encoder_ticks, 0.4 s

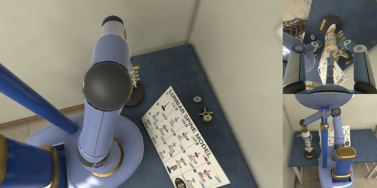R joints -5 19 69 117 -22 59 88, 226 332 273, 2 -1 -100, 100 -5 2, 50, tips 0 -33 147, 28 17 147, -29 17 147. Torso joints 512. Base. Camera 208 -142 1001, 8 41 -91, 97 -25 -3
1987,2261,2827,3374,1796,2715,3044,50,0,-33,147,28,17,147,-29,17,147,512,0,0,2048

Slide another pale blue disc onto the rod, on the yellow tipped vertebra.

2049,2222,2866,3352,1842,2753,2972,51,0,-32,146,28,17,147,-29,17,147,512,0,0,2048
